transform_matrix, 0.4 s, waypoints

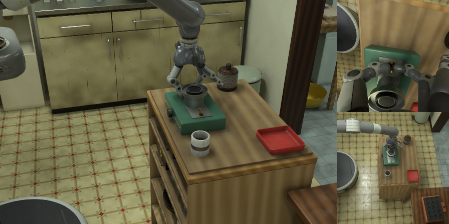R 710 -120 77, 0 0 -100, 100 -7 0, 7, tips 0 -19 158, 30 122 160, 0 12 160, -30 122 160. Camera 64 -1343 803, 36 78 -51, 91 -42 0
matrix: 0.071 0.997 0.000 0.710 0.997 -0.071 -0.002 -0.120 -0.002 0.000 -1.000 0.077; gripper: 0.007; thumb: 0.000 -0.019 0.158; index: 0.030 0.122 0.160; middle: 0.000 0.012 0.160; ring: -0.030 0.122 0.160

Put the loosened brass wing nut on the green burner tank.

matrix: 0.114 0.993 0.001 0.731 0.993 -0.114 -0.002 -0.125 -0.002 0.001 -1.000 0.097; gripper: 0.000; thumb: 0.000 -0.014 0.156; index: 0.030 0.109 0.169; middle: 0.000 0.007 0.157; ring: -0.030 0.109 0.169
